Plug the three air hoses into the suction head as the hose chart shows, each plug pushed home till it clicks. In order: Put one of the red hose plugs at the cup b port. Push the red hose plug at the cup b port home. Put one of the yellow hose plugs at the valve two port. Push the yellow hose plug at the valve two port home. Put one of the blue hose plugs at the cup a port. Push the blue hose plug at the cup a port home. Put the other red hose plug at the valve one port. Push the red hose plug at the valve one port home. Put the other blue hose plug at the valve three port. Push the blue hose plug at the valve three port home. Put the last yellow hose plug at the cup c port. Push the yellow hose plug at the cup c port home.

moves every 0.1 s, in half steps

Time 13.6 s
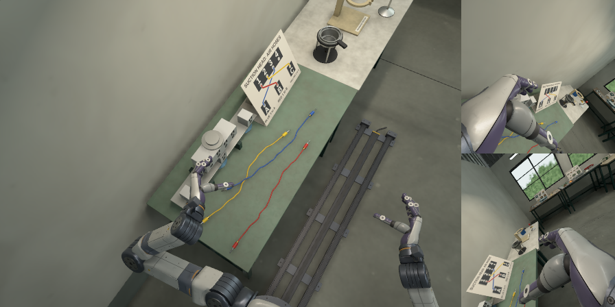C563 R614772332452529583585492552096t515488623i521606624m504606625r487607622l472604602e644813221 L474746356575533558562498421096t515512623i521394624m504394625r487393622l472396602e400793299

hold
Rm500498500
Ri498500500m500481499r500489501l500498501
Ri496500500m500456485r500458494l502476507
Ri495500500m502444462r502436467l506446496
Rm502457456r503448447l507438468
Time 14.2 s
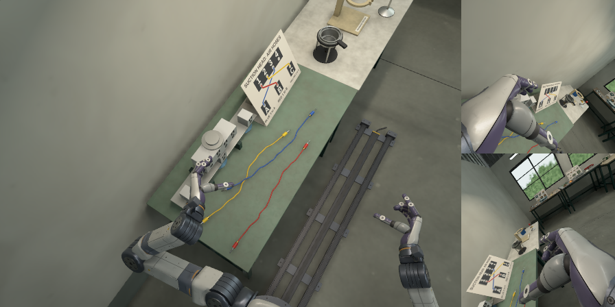C563 R614772332452529583585492552076t515488623i517605624m505554601r488552604l476565606e644813221 L474746356575533558562498421096t515512623i521394624m504394625r487393622l472396602e400793299

Ri498500500m502481468r502476454l504461454
Rm501495486r501496475l502487462
Rm500499493r500500493l500501483
Rm500500495
Rr500500498 Lm500502500
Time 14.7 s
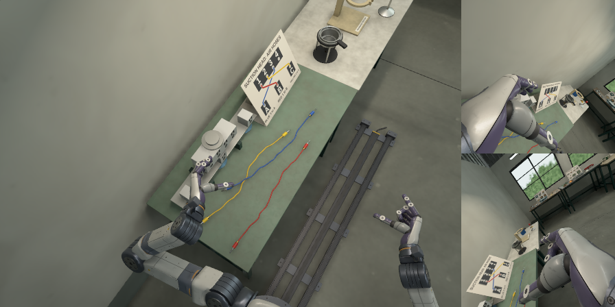C563 R614772332452529583585492552072t515488623i516605624m506544575r490540568l478539561e644813221 L474746356575533558562498421096t515512623i521394624m504394625r487393622l472396602e400793299

Rl501500499 Li498500500m500519499r500511501l500502501
Li496500500m500544485r500542494l502524507
Li495500500m501556462r502564467l506554496
Lm502543456r503553448l507562468
Li498500500m502519468r502525453l504539454
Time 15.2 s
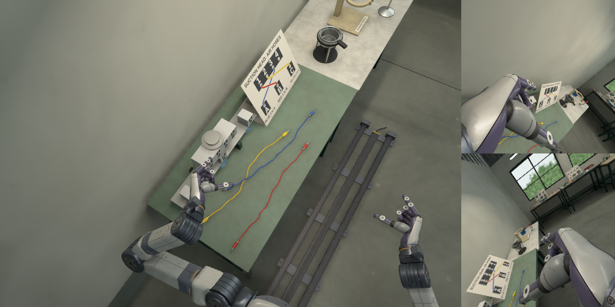C563 R614772332452529583585492552072t515488623i516605624m506544574r490540566l479539560e644813221 L474746356575533558562497421072t515512623i516396624m505455586r490460582l478458588e400793299

Lr501504475l502513462
Lm501501493l500499484
Rt500501500i500499500 Lt500499500i499501500m500500495r500500497l501500495
Rt500512501i499489501 L500498500t500489501i499511501l501500497
R500496500 Lt500488501
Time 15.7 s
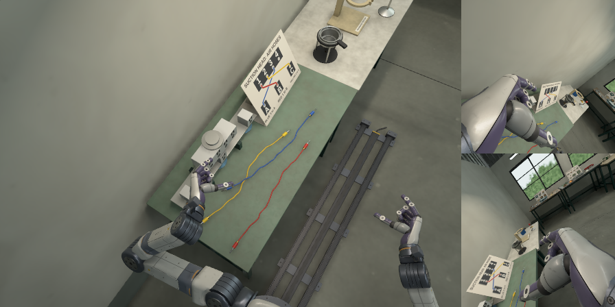C563 R614772332452529583585492552062t515494624i515599625m506544574r490540566l479539560e644813221 L474746356575533558562498421062t515506624i515402625m506456575r490460566l479461560e400793299

Rt500515501i500485501 L500498500t500485501i500515501l500500499
Rt500513500i500486500 L500498500t500487500i500513500
Rt500514500i500487500 Lt500487500i500513500
Rt500513500i500488500 Lt500487500i500512500
Rt500512500i500487500 Lt500488500i500512500
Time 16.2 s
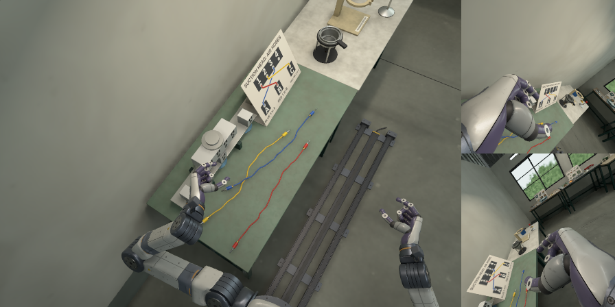C563 R614772332452529583585492552032t515514624i515579625m506544574r490540566l479539560e644813222 L474745356575533558562498421032t515486624i515421625m506456574r490460566l479461560e400793299

Rt500510500i500488500 Lt500490500i500512500 B500500503
Rt500509500i500495500 Lt500491500i500505500 B501500509
Rt500502500i500496500 Lt500493500i500505500 B503500518
Rt500502500 Lt500496499i501507499m500500499r500499499l500500499 B505500528
Rt500503499i500495499l500500499 Lt501481494i503524493m500500497r500499498l500500498 B506500538
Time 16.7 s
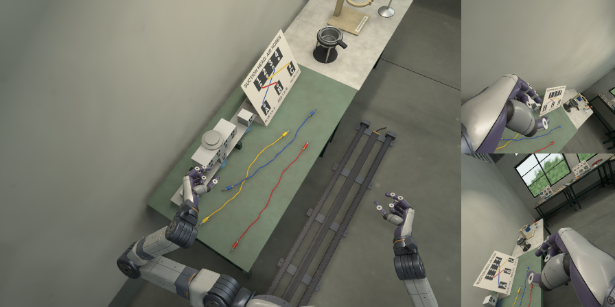C563 R608772340447529579581492558019t515523624i515569625m506544574r490540566l479539560e644813229 L466745354571533562567498426014t515475624i516433625m506456574r490460566l478461559e397792294

Rt501519495i502481495m500500498r500501498l500500498 Lt500492498i501509498m500500499r500500499l500500499 B508500545
Rt501508499i501492499m500500499r500500499l500500499 Lt502480494i503516494m500500498r500500498l501499498 B509499552
Rt502517495i503484495m500500497r500501498l500500498 Lt499510503i498486504m500500502r500500501l501500501 B510498559
Rt499491503i498511503m500500501r500500501l500500501 B511499566
Lt499514504r500500502 B512498570
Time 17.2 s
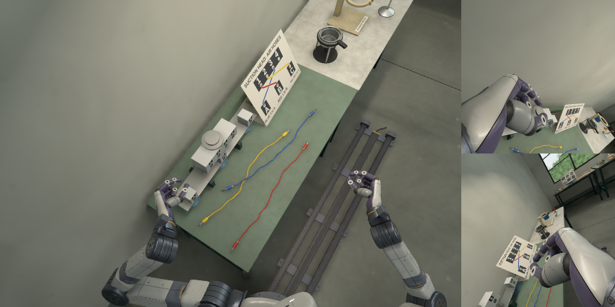C563 R582772362430529566567492574002t516534622i517559624m506544573r490540565l479539559e642813260 L441745344555533577582498442010t515471624i516435625m506456574r490460565l479461559e387793273

Ll500500501 B513496575
Ri499505501m500500501 B513496577
Rt500498500 B513495579
B513494580
B513493581
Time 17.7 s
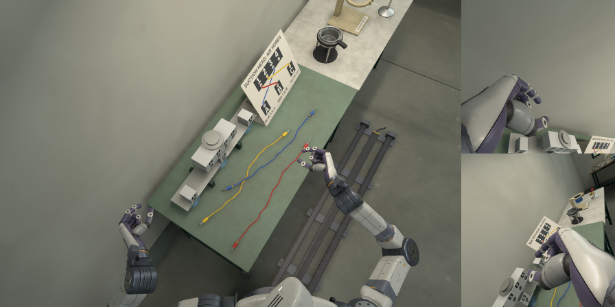C563 R543772382414529542541492591015t515526624i515568626m506544574r490540566l478539559e631813302 L413745323530533590595498469015t515475624i515432625m506456574r490460566l479461560e383793239

B512493579
B511493576
B510492573
B509492569
B507492564
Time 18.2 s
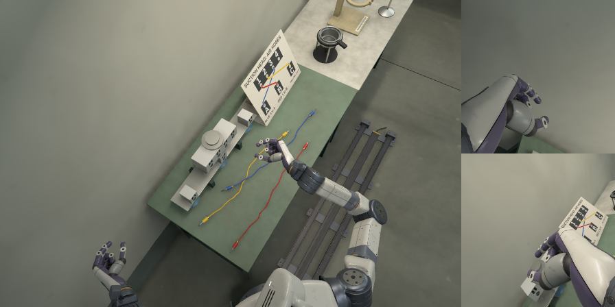C563 R504772388406529516515492599015t515525624i515568626m506544574r490540566l478539559e610813337 L396745295504533594600497497015t515475624i515432625m506456574r490460566l479461560e391793205

B506493556
B506494550
B504494541
B503495533
B502497524
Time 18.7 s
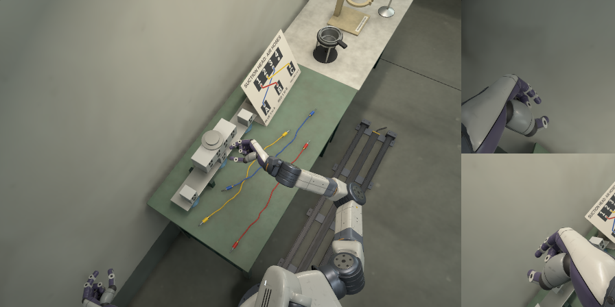C563 R482772385404529501498492600015t515525624i515568626m506544574r490540566l478539559e594813354 L391745276489533594599498513015t515475624i515432625m506456574r490460566l479461560e401793185

B501498515
hold
hold
hold
hold
hold
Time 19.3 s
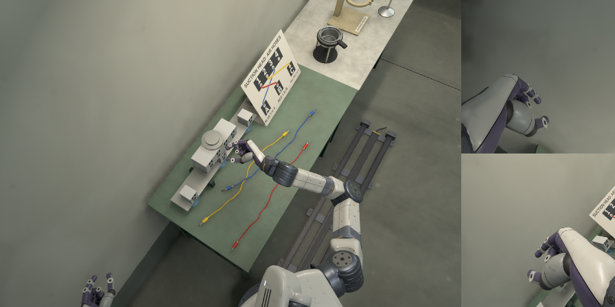C563 R480772385404529499497492600015t515525624i515568626m506544574r490540566l478539559e591813356 L390745274487533593599498515015t515475624i515432625m506456574r490460566l479461560e403793183

hold
hold
R498508499501498498500
R495530496500494492500
R490558491502490484500e507516490
R488586484505484476500e509528482
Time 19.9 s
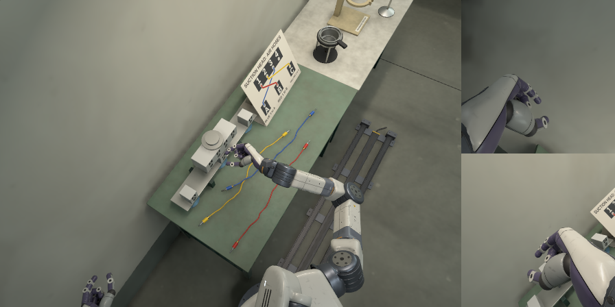C563 R479781383408538494490491599015t515525624i515568626m506544574r490540566l478539559e592815355 L390745274487533593599498515015t515475624i515432625m506456574r490460566l479461560e403793183

R486614475504476470500e515534475
R491634466505470468500e521536471
R497648453505464468500e526538466
R502656440504460470500e530538461
R509656432506458473500e530536459
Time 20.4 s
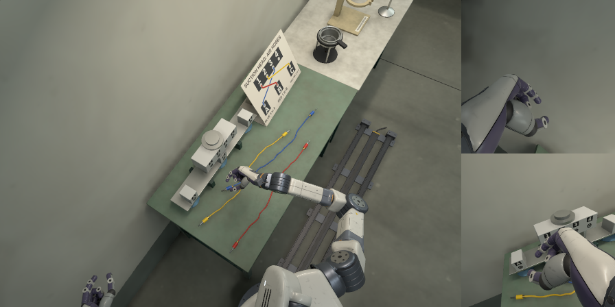C563 R478821370428563470457494590015t515525624i515568626m506544574r490540566l478539559e598825346 L390745274487533593599498515015t515475624i515432625m506456574r490460566l479461560e403792183

R517654424505456476500e531534457
R523644419505458483500e531532455
R527626420504462487500e529528456
R528608423503466490500e526522460
R528594429502470494500e524516465
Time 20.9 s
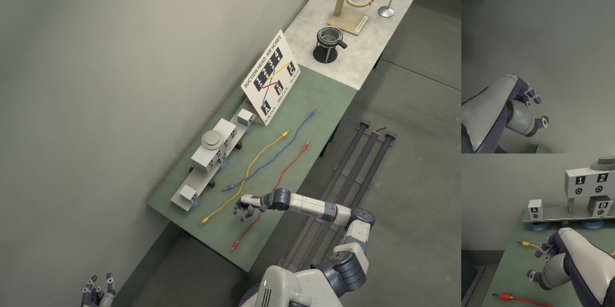C563 R486857347452572450427499569015t515525624i515568626m506544574r490540566l478539559e606833334 L390745274487533593599498515015t515475624i515432625m506456574r490460566l479461560e403792183

R525574441501476496500e521512471
R519550455501484498500e514508479
R513532470500490500500e508506486
R506516487500494500500
hold
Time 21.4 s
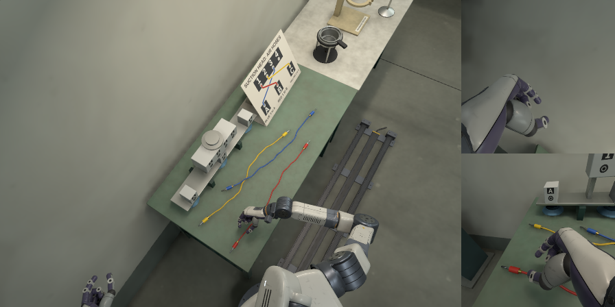C563 R490867338459573445420500560015t515525624i515568626m506544574r490540566l478539559e609835329 L390745274487533593599498515015t515475624i515432625m506456574r490460566l479461560e403793183

hold
R499500498
R491510489
R481524478
R475536470
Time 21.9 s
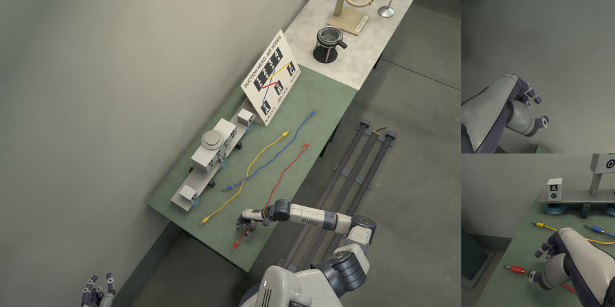C563 R487871335459573445420500560015t515525624i515568626m506544574r490540566l478539559e608837328 L390745274487533593599498515015t515475624i515432625m506456574r490460566l479461560e403793183

R471542463
R472542465
R476540468
R480536474
R485530481
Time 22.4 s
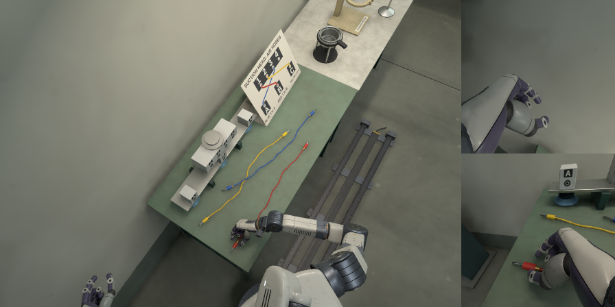C563 R481881327459573445420500560015t515525624i515568626m506544574r490540566l478539559e601844322 L390745274487533593599498515015t515475624i515432625m506456574r490460566l479461560e403792183

R490524485
R493516488
R497508495
hold
R500502500
hold
Rt499505500i500494500
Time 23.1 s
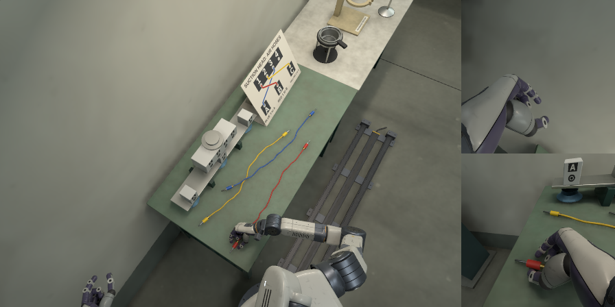C563 R479884325459573445420500560015t516526624i515568626m506544574r490540566l478539559e600846320 L390745274487533593599498515015t515475624i515432625m506456574r490460566l479461560e403793183

R500504500
Rt499506500i500494500
Rt499505500i500493500
Rt499505500i501493500
Rt499505500i501492500
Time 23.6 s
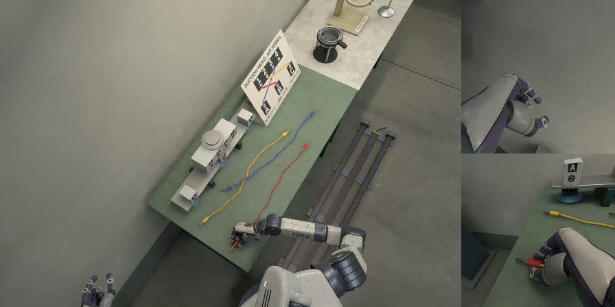C563 R479884325459573445420500560005t516532625i516560627m506544574r490540566l478539559e600846320 L390745274487533593599498515015t515475624i515432625m506456574r490460566l479461560e403793183

R500506500t499502499i500495499
Rt500513496i502486495m500500499r500500499l500500499
Rt501524490i504475488m500500497r500500497l501500497
Rt503532486i507469484
R502502501i505470484m500500497r500500497
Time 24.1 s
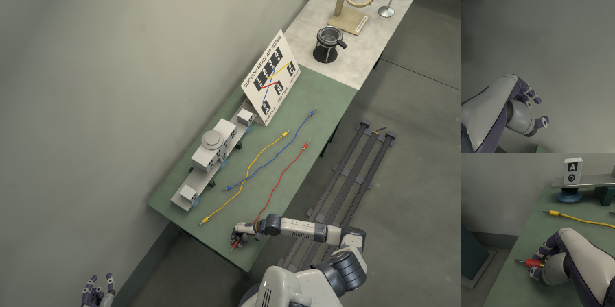C563 R479884325459573445420500560002t517533624i517557626m506544572r490540563l479539557e600846320 L390745274487533593599498515015t515475624i515432625m506456574r490460566l479461560e403793183

R500494500m500500497r500500497l501500498
R500484500m500500497l501500498
R501470502t503529488i505473487m500500497r500500497l500500498
R503464505t502521493i503481492m500500497r500500497l500500498
R503476503t502516495i502486495m500500497l500500498
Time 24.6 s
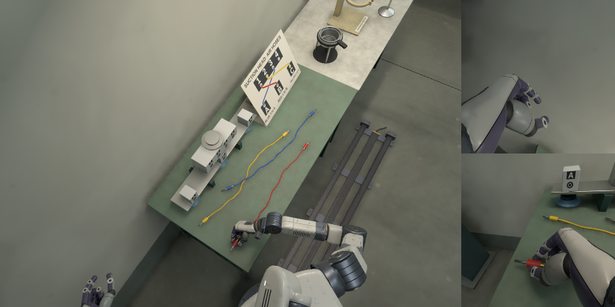C563 R480878325459573446420500560002t515533624i519557626m506544567r490540559l479539554e600845321 L390745274487533593599498515015t515475624i515432625m506456574r490460566l479461560e403793183

R502490501m500500497r500501497l500501498
Ri499485494m500500497l500501498
hold
hold
Rt503516495m500501499r499501499l500501499
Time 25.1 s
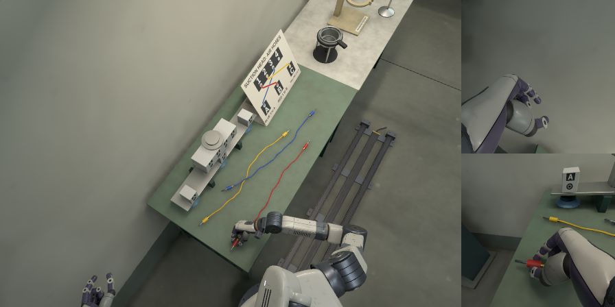C563 R480878325459573445420500560003t515533625i516557626m506544564r490541557l479540552e601845321 L390745274487533593599498515015t515475624i515432625m506456574r490460566l479461560e403793183

R499498502
R501480513500504500500
R505458526500510500500t503516495i502485495r500502499
R508440538501518498500
R510428544501526498500
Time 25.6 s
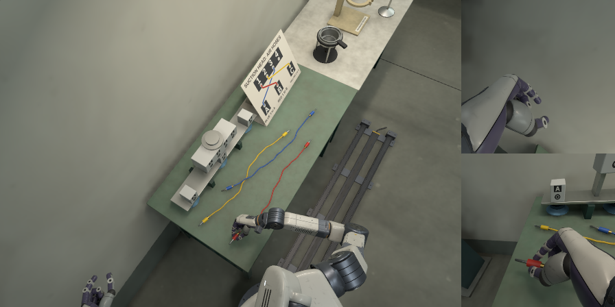C563 R481867332454573450427500568004t516533625i516558626m506545563r490543556l478541551e601844322 L390745274487533593599498515015t515475624i515432625m506456574r490460566l479461560e403793183

R512426547500532500500
R511428549500536500500t503519494i504482493
R512430553501536498500t503522492i504479491
R511438555501536498500t503525490i504476489
R510450559501536498500t503527489i502473487
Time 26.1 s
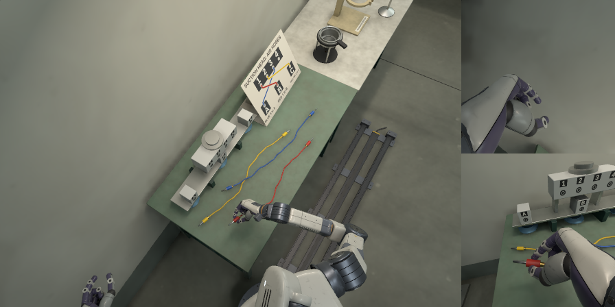C563 R484849347441574468453501588003t516533624i519557626m506545563r490543555l478541551e600845321 L390745274487533593599498515015t515475624i515432625m506456574r490460566l479461560e403793183

R511458563500536500500t504530487i502470485
R512468568500536500500t505527489i503473487
R514478568501536498500t505530486i505471485
R513486570501536498500t505528489i505474488m500500499
R513494572501536498500t505530487i506471486
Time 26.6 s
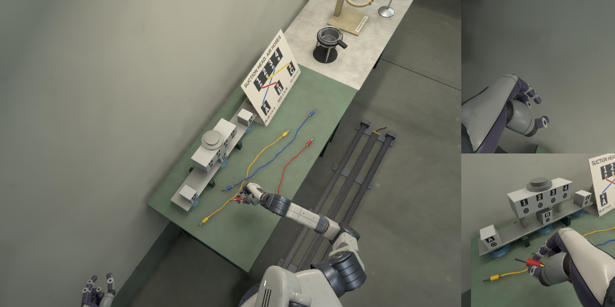C563 R487842367434574490486501599003t517533624i516557626m506545563r490543555l478541551e592847322 L390745274487533593599498515015t515475624i515432625m506456574r490460566l479461560e403793183

R513502572501536498500t504531486i506470485
R513508572501536498500t503529488i506473487e472504504
R512512574501536498500t502532486i506470485e469502506
R512514576501538498500t502529488i506473487e463504504
R509516577501538498500t502531486i506470485e459504507
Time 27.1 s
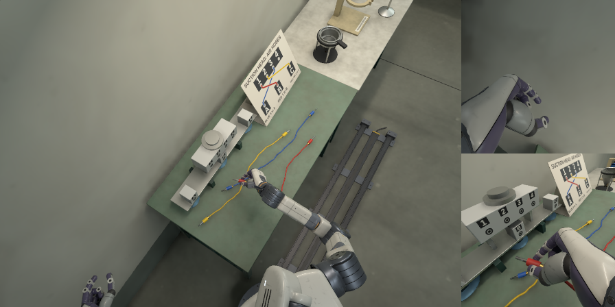C563 R491845388435575513520501598003t518533624i516557626m506545562r490543555l478541551e583848324 L390745274487533593599498515015t515475624i515432625m506456574r490460566l479461560e403792183

R507518579502536499500
R500522581501534498500
R491526583501534498500
R481526574501532498500
R476526562502526499500e443486519
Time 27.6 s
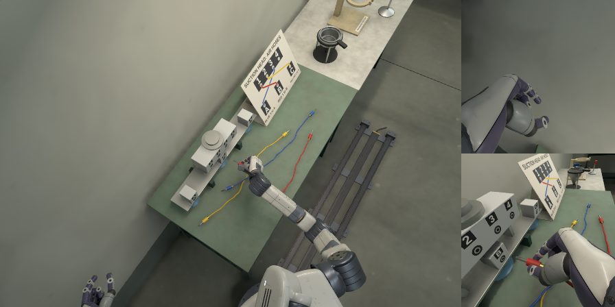C563 R489851410443576531549501587002t518533624i516557626m506545562r490543555l478541551e568847327 L390745274487533593599498515015t515475624i515432625m506456574r490460566l479461560e403792183

R472524548502518501500e461480526
R469522537500510500500e476476533
R472518525e484478529
R479514517e490484520
R490508507t501529487i506472486e495492509
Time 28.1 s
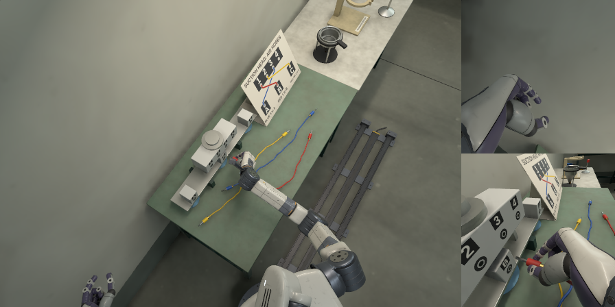C563 R482856419446576535555500584002t518533624i516557626m506545562r490543555l478541551e561842334 L390746275487533593599498515015t515475624i515432625m506456574r490460566l479461560e403792183

Rt499521492i504479491l500501500e499498504
R500500500t498515495i502485494
Ri503485494
hold
R498502499
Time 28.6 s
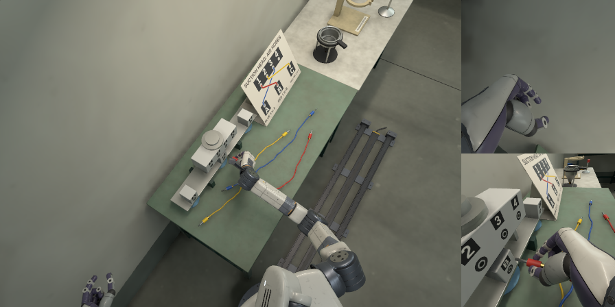C563 R482857419446576535555500584003t516533624i517558626m506545562r490543555l478542551e561842335 L390745274487533593599498515015t515475624i515432625m506456574r490460566l479461560e403793183

R495508496
R490516493500498500500
R488520492e502498501
R489520495500498500500e505496505
R491518495500496500500t503515495e504496507
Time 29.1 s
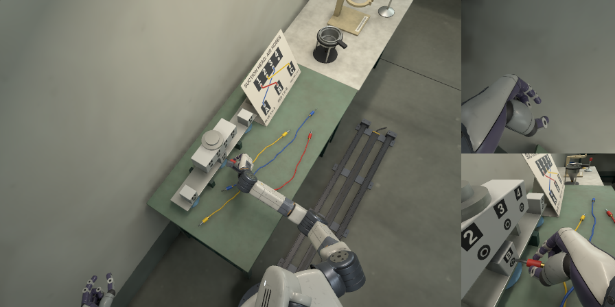C563 R479861417445576535553500585003t515533624i517558626m506545562r490543555l478542551e561842335 L390746274487533593599498515015t515475624i515432625m506456574r490460566l479461560e403792183

R491518495e505496505
R495508496e501496504
hold
R500500500
hold
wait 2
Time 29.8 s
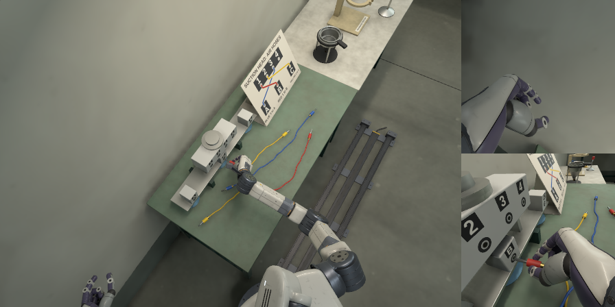C563 R478863417445576534553500585003t516533624i517558626m506545562r490543555l478542551e562841335 L390745274487533593599498515015t515475624i515432625m506456574r490460566l479461560e403792183

R499500502500502500500
R499500502500504500500
hold
R498500501
R495500503
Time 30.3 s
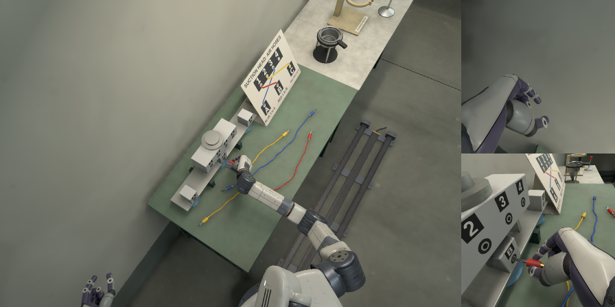C563 R478863417445576535554500584003t516533624i517558626m506545562r490543555l478542551e561841335 L390745274487533593599498515015t515475624i515432625m506456574r490460566l479461560e403792183

R493498504
R492498506
R495500505
hold
hold
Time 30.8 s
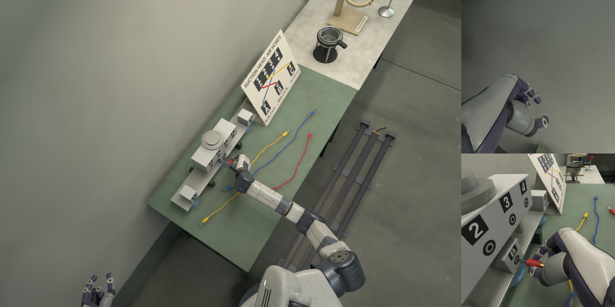C563 R477863418445576535554500584003t516533624i517558626m506545562r490543555l478542551e559840336 L390745274487533593599498515015t515475624i515432625m506456574r490460566l479461560e403792183

hold
R496500501t503518494i502483494
R491500502
R489500501
R491500502t502518494i503482493
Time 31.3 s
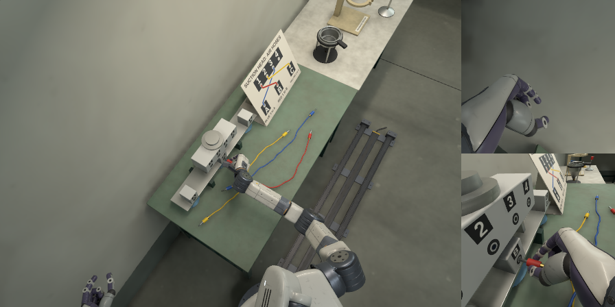C563 R475863418445576535554500584003t517533624i516558626m506545562r490543555l478542551e558840336 L390745274487533593599498515015t515475624i515432625m506456574r490460566l479461560e403792183

R495498503
R497498503500500500500t502521492i503479491
Rt502525490i503475489
R496500501t503528488i505472487
Rt504531486i506469485
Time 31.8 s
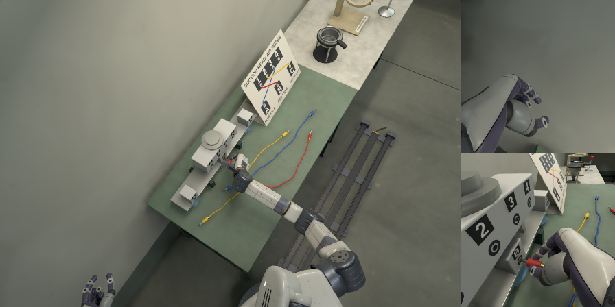C563 R475863419446576535554500584002t517534624i516558626m506545562r490543555l478542551e557840336 L390745274487533593599498515015t515475624i515432625m506456574r490460566l479461560e403792183

Rt505534483i507466481
Rt505535482i508465480
hold
hold
R496500501
R493500502
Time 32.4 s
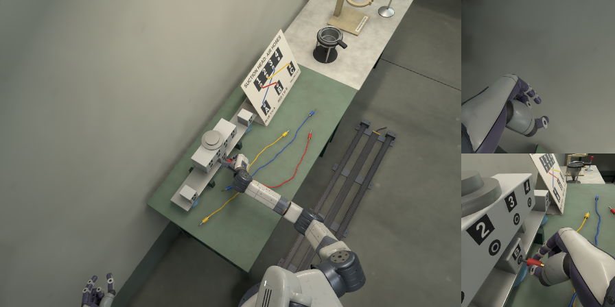C563 R475863419446576535554500584002t517535624i516558626m506545562r490543555l478542551e557840336 L390745274487533593599498515015t515475624i515432625m506456574r490460566l479461560e403792183

R491498504
R488498505
R486500504
R486500504
R489498503
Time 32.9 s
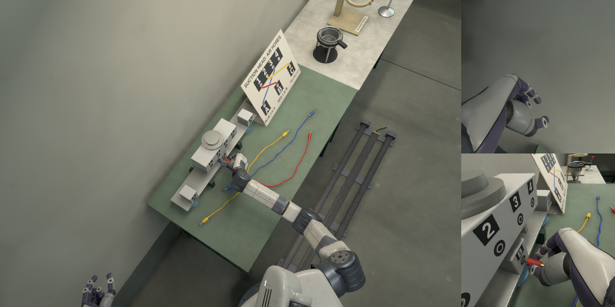C563 R473863420446576535554500584002t517535624i516558626m506545562r490543555l478542551e555839337 L390745274487533593599498515015t515475624i515432625m506456574r490460566l479461560e403792183

R491498504t504534484i508464480
hold
hold
hold
R494500500500500500500t502520492i504479491
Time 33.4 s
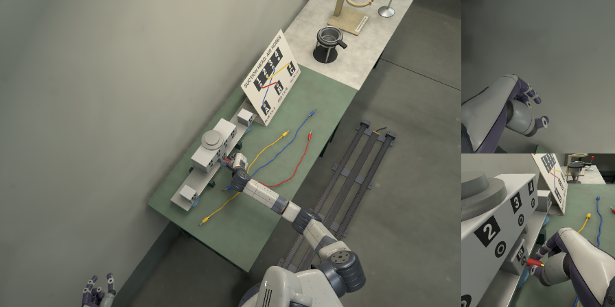C563 R473863420446576535554500584002t516534624i516558626m506545562r490543555l478542551e555839337 L391745274487533593599498515015t515475624i515432625m506456574r490460566l479461560e403792183

R496500499t500502499i500498499
R496500499t500498500i500502500
R498500499t500496500i499503500
R508502494501500502500t500492500i499508499m500500502r500499502l500499501
R517504490503500505500m500500504r500498504l500499502
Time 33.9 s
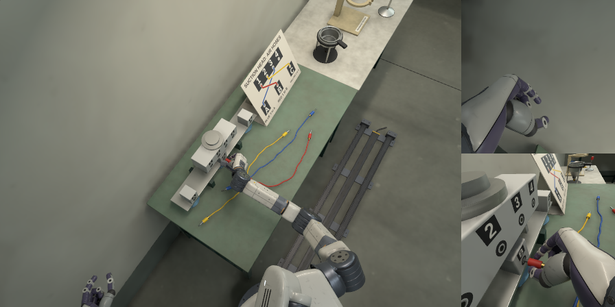C563 R473863419445576535555500584008t516530624i515563626m506545562r490543556l478542551e555839336 L390746274487533593599497515015t515475624i515432625m506456574r490460566l479461560e403792182

R522506488503500505500t500497500i500505499m500499508r500497505l501498506
R520504489503502505500t499500501i500501500m500499505r500498506l501499503
R513504491i500498500r500499504l501498505
R503502497502500501500t499501500m500499504l501499504
Rr500500502l501499503
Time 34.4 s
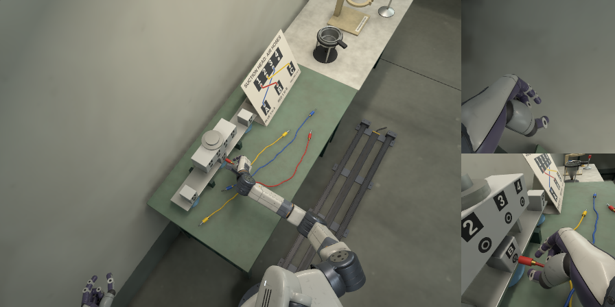C563 R477864417443573537555500583013t515527625i515567625m506543569r490540563l479539557e560842334 L390745274487533593599498515015t515475624i515432625m506456574r490460566l479461560e403792183

Rr500500502l500500502
Rt500505500i500495500m500501503r500500503l500500501
R502500501t500504500
Rt500504500i501495500
R502500501t500504500i501494500
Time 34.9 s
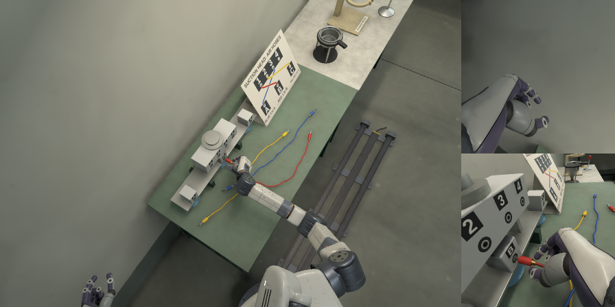C563 R477864417443573538555500584006t515532624i515562626m507543574r490540566l479539559e560842334 L390745274487533593599498515015t515475624i515432625m506456574r490460566l479461560e403792183

Rt500504500i501495500
Rt500504500i500495500
Rt500504500i500494500
Rt500499500i500496500
Rt501509497i502490496m500500499r500500499l500500499
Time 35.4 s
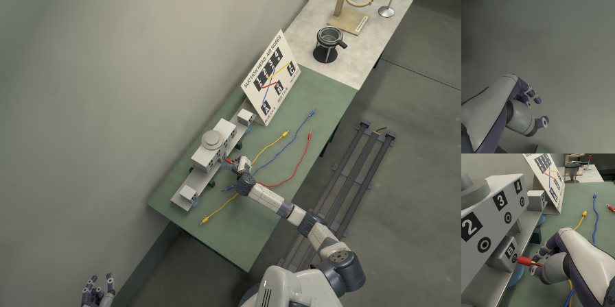C563 R478864417443573538555500583000t515535625i516556627m507544574r490540566l479539559e561842334 L390745274487533593599498515015t515475624i515432625m506456574r490460566l479461560e403792183

R498500501t502518493i503482492m500500497r500500497l500500497
R493500502t503528489i505474487l501500497
R489498503m500500497r500500497
R484496504m500500497r500500497l501501498
R479496507m500500497l501501498
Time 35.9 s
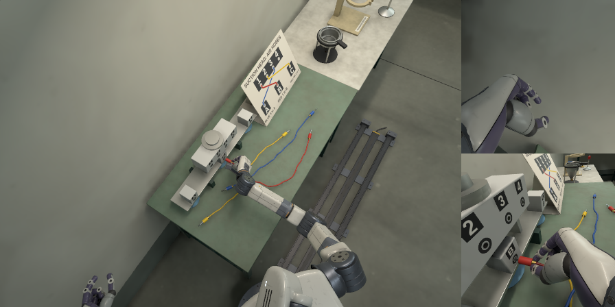C563 R477864417444574538555500583000t514537624i516556626m507544570r490540562l479539556e559842334 L391745274487533594599498515015t515475624i515432625m506456574r490460566l479461560e403792183

R473498507m500500497r500500497l500500498
R469498508m500500497r500500497l500500498e480488511
R466496511
R469498514m500500497r500501497l500501498
R473498509
